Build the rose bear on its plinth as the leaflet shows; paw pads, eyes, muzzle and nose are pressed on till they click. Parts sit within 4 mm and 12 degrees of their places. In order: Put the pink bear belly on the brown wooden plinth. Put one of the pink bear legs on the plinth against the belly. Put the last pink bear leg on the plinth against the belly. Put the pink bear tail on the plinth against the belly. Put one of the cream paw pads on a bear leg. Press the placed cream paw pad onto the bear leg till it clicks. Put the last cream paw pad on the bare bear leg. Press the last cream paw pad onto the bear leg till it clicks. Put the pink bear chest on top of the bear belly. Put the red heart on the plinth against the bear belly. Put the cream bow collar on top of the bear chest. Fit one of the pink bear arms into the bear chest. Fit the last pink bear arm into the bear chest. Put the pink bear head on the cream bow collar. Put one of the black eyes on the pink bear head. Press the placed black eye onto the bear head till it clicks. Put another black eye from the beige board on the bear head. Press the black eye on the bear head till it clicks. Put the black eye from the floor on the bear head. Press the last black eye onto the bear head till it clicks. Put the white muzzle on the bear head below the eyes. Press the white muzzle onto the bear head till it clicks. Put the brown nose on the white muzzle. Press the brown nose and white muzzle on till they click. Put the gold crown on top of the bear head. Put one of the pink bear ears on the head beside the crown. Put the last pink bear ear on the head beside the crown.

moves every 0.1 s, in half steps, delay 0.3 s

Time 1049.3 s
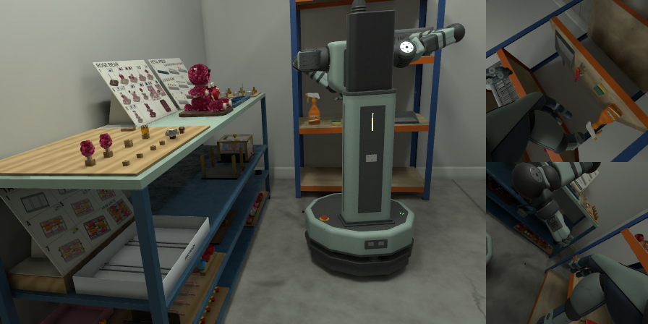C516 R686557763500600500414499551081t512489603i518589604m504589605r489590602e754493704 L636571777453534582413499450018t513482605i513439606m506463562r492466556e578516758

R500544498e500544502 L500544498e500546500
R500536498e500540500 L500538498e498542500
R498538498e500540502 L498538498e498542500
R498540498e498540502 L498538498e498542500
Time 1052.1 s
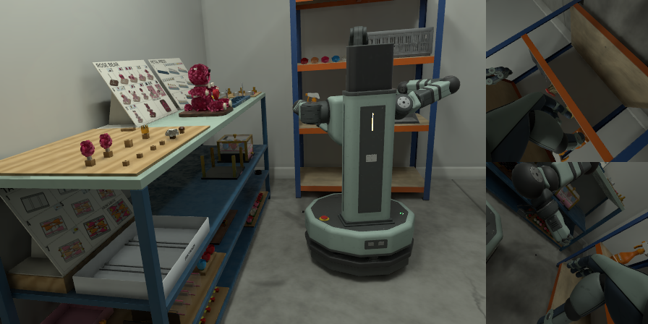C516 R685615763500600500414499551081t512489603i518589604m504589605r489590602e754552703 L635629777453534582413499450018t513482605i513439606m506463562r492466556e577576758

hold
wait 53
R500504498 L500504498
R500514498e500514502 L500514498e500516500
R500526498e500528502 L498526498e498530500
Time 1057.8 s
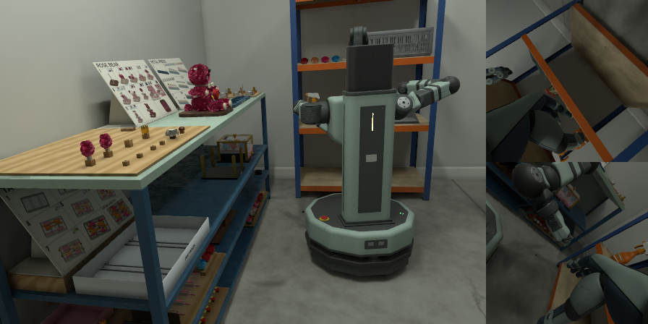C516 R686615763500600500414499551081t512489603i518589604m504589605r489590602e754553703 L635630777453534582413499450018t513482605i513439606m506463562r492466556e577576758

R498534500e498536500 L498534500e498538500
R498542500e498542502 L500542500e500544500
R500550498e500544502 L500550498e502548500
R500548498e500542502 L498548498e504544499
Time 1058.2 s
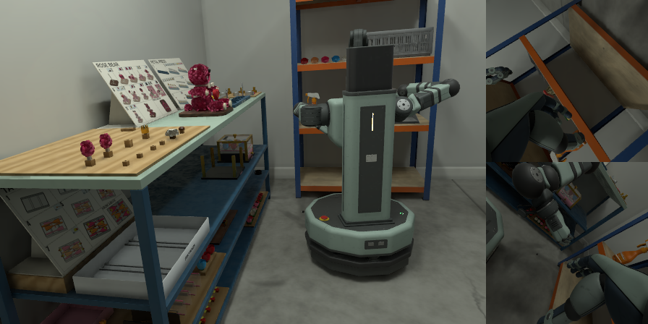C516 R686620763500600500414499551081t512489603i518589604m504589605r489590602e754556703 L635635777453534582413499450018t513482605i513439606m506463562r492466556e577579758

R498544498e500542502 L498544498e502542500
R498540498e500542502 L500542500e500544500
R500536498e500540500 L500538500e498542500
R500536500e500538500 L500538498e498540500
